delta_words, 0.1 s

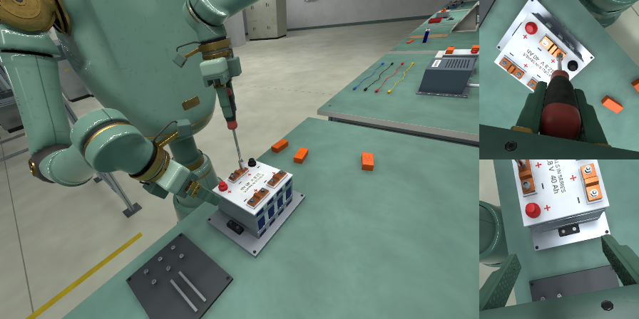R -137 305 346, 34 86 37, 73 0 -68, 94. L -55 195 507, 5 100 -5, 22 4 97, 30. Base. Camera 504, -9 57 82, 99 15 0

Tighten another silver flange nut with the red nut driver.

R right 0 L left 2 down 1 tipaway 1 cw 29 tipright 2 close 10 B500500500
